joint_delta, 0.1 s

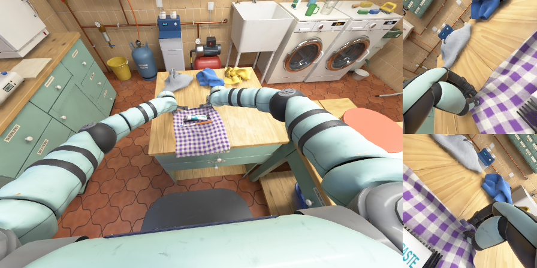R joints 75 26 -96 52 63 -41 78, 644 -113 832, 2 0 -100, 100 6 2, 0, tips 11 39 101, 18 47 104, 3 49 105. L joints 62 20 -65 53 46 -62 79, 632 87 832, 2 0 -100, -100 -6 -2, 0, tips 14 -36 103, 19 -48 105, 3 -47 104. Torso joints 307. Base. Head -6 54. Camera 98 -7 1422, 53 -6 -85, -10 -100 1

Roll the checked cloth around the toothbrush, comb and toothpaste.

R506512502522498487512500t504515493i499485494m501490496 L503507505516506485504500t502479490i498516493m501508496 B500500500
